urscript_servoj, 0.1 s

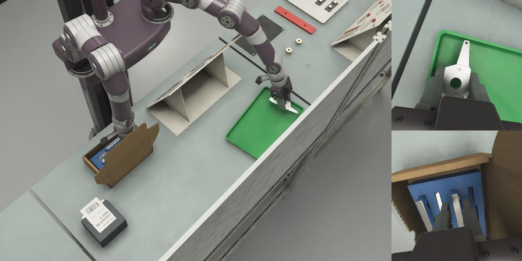R joints 9 32 38 111 -120 0 21, 336 -232 73, -1 0 -100, 100 0 -1, 22. L joints 21 69 22 49 16 15 -23, 634 392 45, 43 9 -90, 22 -98 1, 41. Torso joints 848. Base. Camera 1023 -636 1578, -32 37 -87, 71 70 4
servoj([0.1581, 0.5541, 0.6630, 1.9293, -2.0958, 0.0013, 0.3692]) # right
rq_move(196) # right
servoj([0.3658, 1.2040, 0.3841, 0.8477, 0.2800, 0.2579, -0.3992]) # left
rq_move(143) # left
set_torso([0.848])
set_base([0.000, 0.000, 0.0000])

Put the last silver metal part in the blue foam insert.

servoj([0.1891, 0.5235, 0.5536, 2.0426, -2.0788, -0.0523, 0.3623]) # right
servoj([0.3215, 1.1118, 0.3638, 0.9682, 0.1312, 0.2973, -0.1122]) # left
rq_move(173) # left
set_base([0.000, 0.000, 0.0004])
